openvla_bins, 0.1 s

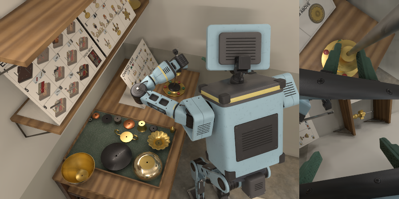R 365 -296 1526, -87 -49 0, 30 -54 -79, 110. L 177 -210 1643, -4 6 100, 100 -7 4, 30. Base. Camera 1274, -1 -67 -74

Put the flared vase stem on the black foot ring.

128 128 128 128 128 128 254 128 132 132 128 128 128 1 128 128 128
